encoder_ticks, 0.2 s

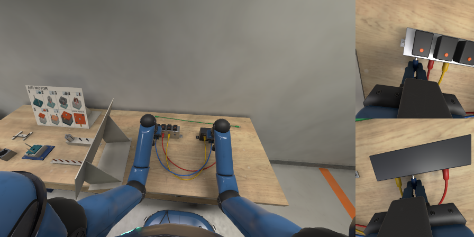R joints -6 17 108 -2 -110 5, 559 -168 58, 26 0 -97, 1 -100 0, 13. L joints -3 17 108 -1 -110 3, 557 192 58, 25 0 -97, 1 -100 1, 13. Torso joints 597. Base. Camera 109 7 723, 68 6 -73, 9 -100 0
1975,2241,3271,2028,801,2108,13,2012,2236,3276,2041,799,2086,13,597,0,0,2048

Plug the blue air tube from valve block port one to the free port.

1975,2244,3266,2027,805,2108,0,2013,2241,3269,2041,803,2085,0,597,0,0,2048
